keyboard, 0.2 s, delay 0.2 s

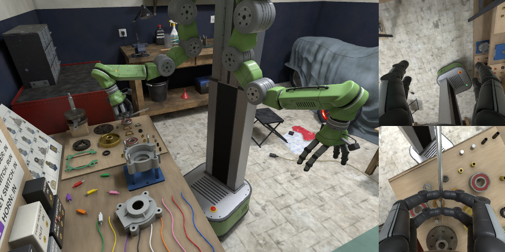R -324 552 996, 36 93 -1, -4 0 -100, 1, tips 19 -9 130, 18 8 130, -18 7 130, -18 -7 130. L 470 518 595, 0 100 0, -98 0 -20, 126, tips 18 74 147, 18 -74 147, -18 -74 147, -18 74 147. Base. Camera 645, 0 52 85, 100 1 0

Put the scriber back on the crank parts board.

R> d21 f7 s11 i2 e14 j5 x1 middle 0 0 1 ring 0 0 1
